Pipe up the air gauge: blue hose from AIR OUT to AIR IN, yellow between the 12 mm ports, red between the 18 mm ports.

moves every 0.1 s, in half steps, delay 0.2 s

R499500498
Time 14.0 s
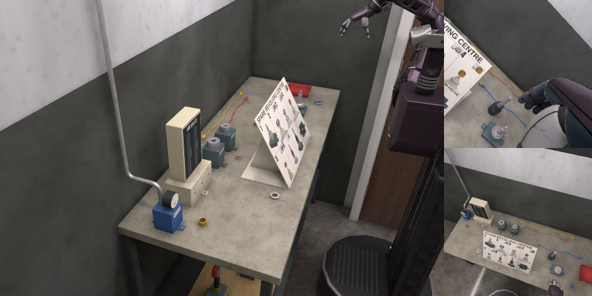C533 R634608627500600500406500534080t513490603i518589604m503589605r489590602l476588586e715596629

hold
Ri501500500r500491501l500498501
Rm501500500r500464495l502480506
Ri502500500m502500500r502446473l505455497
Rr502456456l506448473
Rl503467461
Rl502489470
Rl500500486
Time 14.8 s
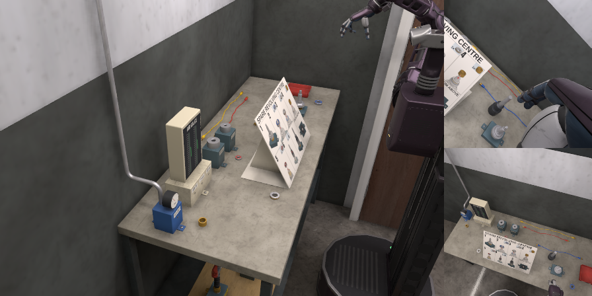C533 R635608627500600500406500534080t513490603i520589604m505589605r491536578l481543583e715596629

Rr500501496l501500495
Rr500500498l501500498 B502499504
Rr500500498l500500499 B506498513
Rr500500498 B512496526
Rr500500499 B518494539
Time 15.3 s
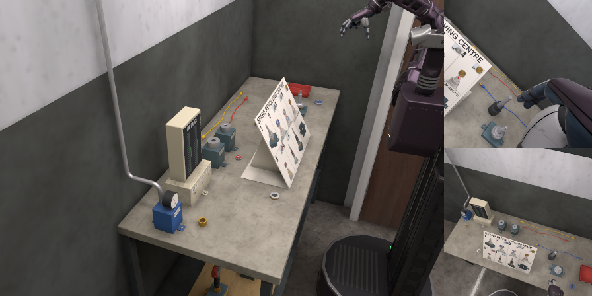C533 R634608627500600500406500533080t513489603i520589604m505589605r491533558l482532551e715596629

Rr500501499 B523492550
B528490559
B532489568
B534489574
B537489578
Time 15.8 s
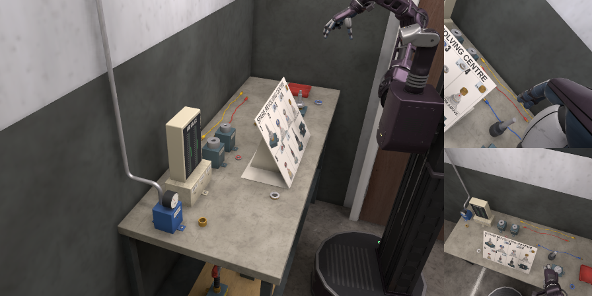C533 R617608625500600500402500521080t513489603i520589604m505589605r491534556l482532551e693596639

B538489579
B536489576
B534489574
B531490568
B527491559
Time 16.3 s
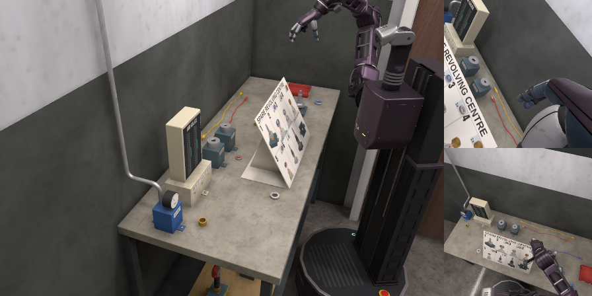C533 R577608612500600500400500491080t513489603i520589604m505589605r491534556l482532551e650596647

B523492549
B517494537
B512496525
B506498512
hold
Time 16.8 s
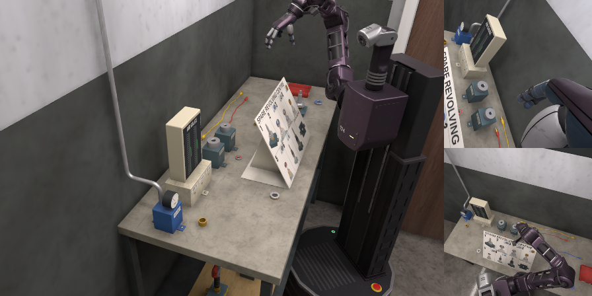C533 R553608596501600500404501471080t513489603i520589604m505589605r491534556l482532551e617596646

hold
hold
hold
hold
hold
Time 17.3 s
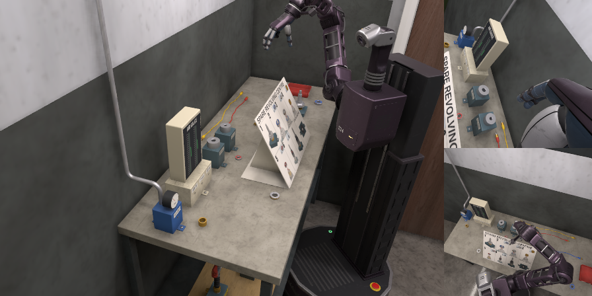C533 R552608594500600500405500469080t513489603i520589604m505589605r491534556l482532551e614596645

R496500499501500502500
R487498501502500509500
R476498504502500515500
R465496505502500521500
R456494509503498528500
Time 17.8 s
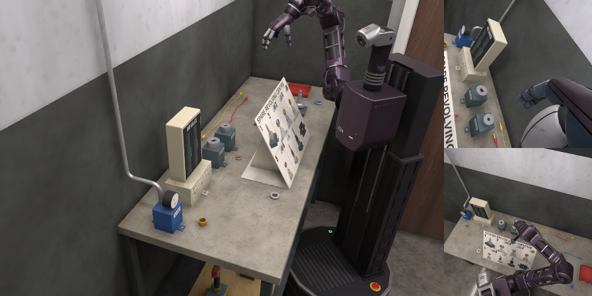C533 R550608595498600501405498469080t513489603i520589604m505589605r491534556l482532551e614596646

R449490511505496535500
R444484509507494541500
R442478507510492548500e485526523
R441472503510488555500
R445466497513482559500
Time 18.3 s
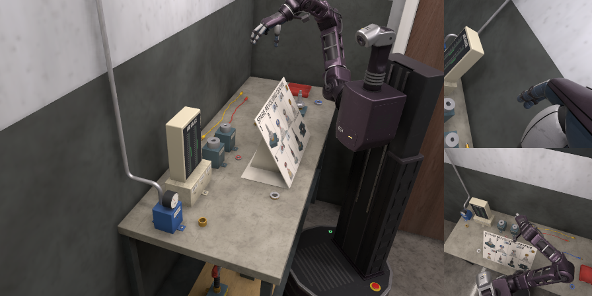C533 R537606598471596504410474466080t513489603i520589604m505589605r491534556l482532551e613599649

R451460489517478565500
R464456480523474568500
R477452471532470573500e485534525
R489452466544468574500e491526518
R500456461563470580500e496518514
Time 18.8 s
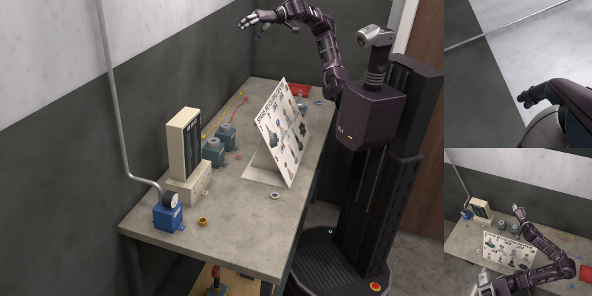C533 R523595597425566506442439447080t513489603i520589604m505589605r491534556l482532551e608607655

R512464458581474584500e502512507
R521476454595480586500e508504502
R526494449605482587500e513496499
R531516446612482584500
R533542447613480581500
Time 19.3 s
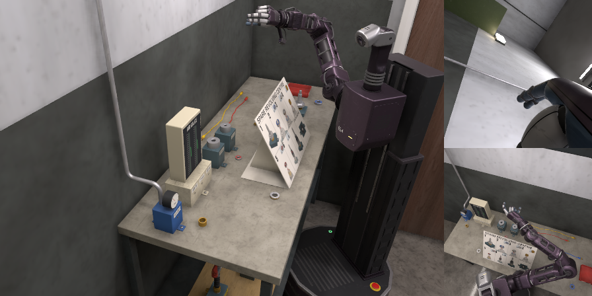C533 R522584588400505502496458409080t513489603i520589604m505589605r491534556l482532551e608610657

R534564453616478577500
R531584463613476570500e516494496
R529600477615474565500e516494496
R524614494613472556500e516494496
R519618514609472548500e516492496
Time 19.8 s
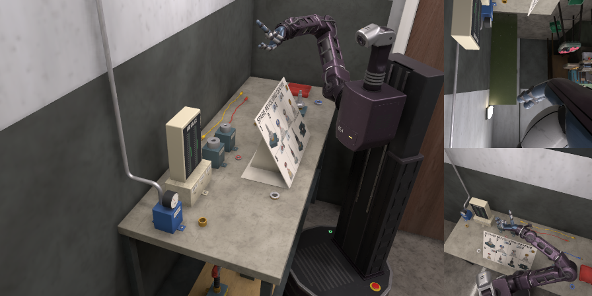C533 R532594573428452451506567426080t513489603i520589604m505589605r491534556l482532551e611608656

R517618529607472542500e516492496
R513608545601472534500e514492495
R509598558595474526500e512494495
R507588566586476519500e512494495
R504574569579480513500e512494495
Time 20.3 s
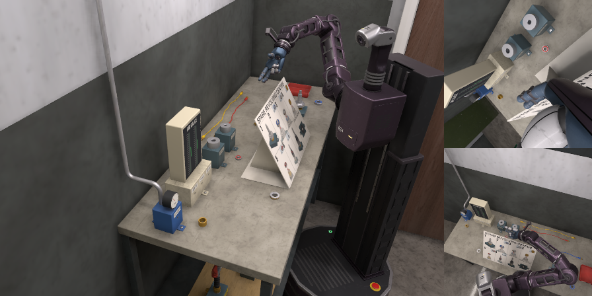C533 R539626578461500408474596511080t513489603i520589604m505589605r491534556l482532551e615607655

R504558568570484509500e510494494
R503546563561486506500e508494494
R504534555551488504500e507494496
R504524547543490501500e505496497
R503516536533494501500e503496497
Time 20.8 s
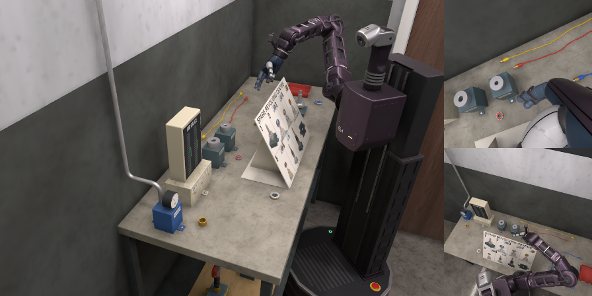C533 R541646597475557422456566562080t513489603i520589604m505589605r491534556l482532551e618606655

R501510521520496501500
R500504508
hold
R499500498
hold
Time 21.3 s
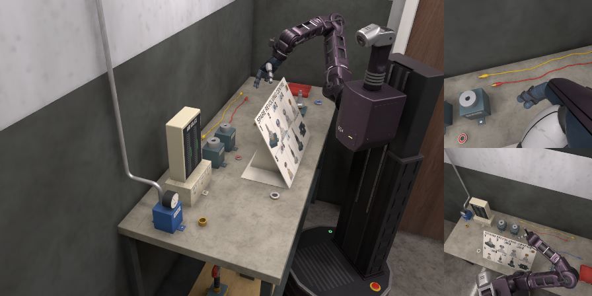C533 R541651606478574437451548573080t513489603i520589604m505589605r491534556l482532551e619605654

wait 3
R499498496
hold
hold
R501500496
hold
R501502498502500499500t500504501i500495501m500495500
R499516512506494500500t500512501i500485501m500488500
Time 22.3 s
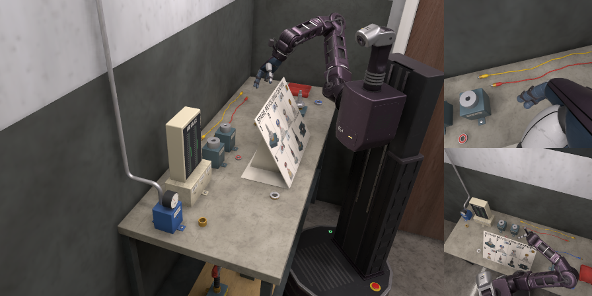C533 R541651606478574437451548573080t513489603i520589604m505589605r491534556l482532551e619605654

R498534529511486499500t500511501m500488500
R498552547515478498500t500513500i500489500m500488500
R499562558521472498500t500511500i500489500m500488500
R499566558523470498500t500512500i500488500m500488500
R497568557525470499500t500513500i500489500m500488500
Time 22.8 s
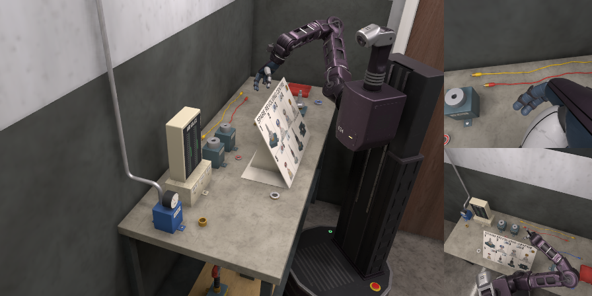C533 R541657612484578440445544571061t513502605i520574605m505577605r491534556l482532551e619610657

R498566553525472501500t500511500i500495500m500493500
R499566549525472501500t500503500i500496500m500495500e502512507
R502566546524472502500t500503500m500496500
R504566547526472503500t500503499i500497499m500497499l501501499
R503564542526474505500t501515496i499492498m500493497r500500498l501501498
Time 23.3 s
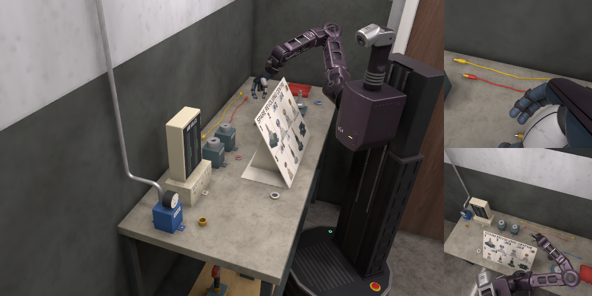C533 R541677629500590457426529561030t513517605i520560606m505561605r491534556l482532551e620617662

R500564537526474505500t500505499i500497499m500497499r500500499l500500499
R501564535526474505500t501512497i499494499m500494499r500500498l500500498
R499560533523476506500t499493502i501504501m500503502r500500501l500500501
R499550525519478507500
R499542518517482507500
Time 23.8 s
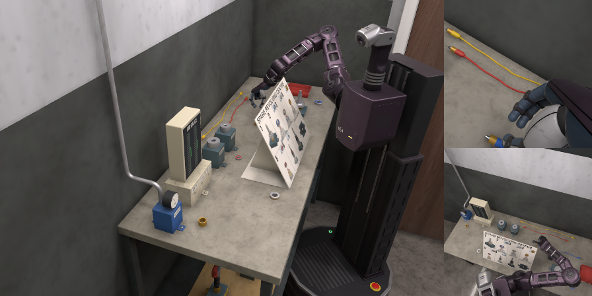C533 R542694640504598478412513545012t513529602i519554604m505554604r491534554l482533549e619620663

R500532515513488506500
R501526511509490505500m500501500
R501514504506494502500
hold
hold
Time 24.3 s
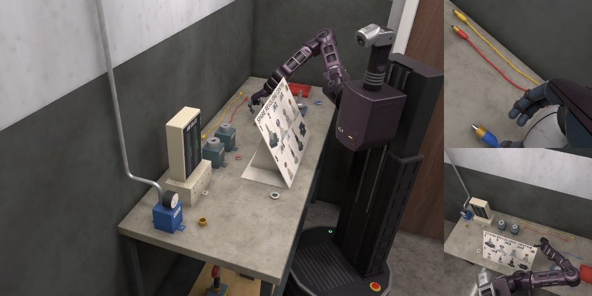C533 R542704645501600490406504533025t512520604i520558605m505559605r491534555l482533550e617625665

R497520489500496500500
R495542482500492500500
R494548484500492500500
R497540489
R500530494
